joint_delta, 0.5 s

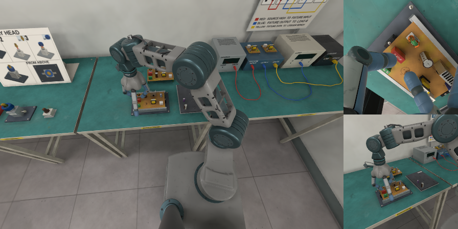R joints 9 -71 33 75 -1 72 144, 437 378 83, -1 0 -100, 16 -99 0, 23, tips 0 -21 156, 122 0 140, 0 21 156, -123 0 139. Torso joints 489. Camera 7 168 645, 50 4 -86, 7 -100 0

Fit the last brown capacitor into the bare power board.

R578444428598510477469495t500502499i494500505m500497499r507500506
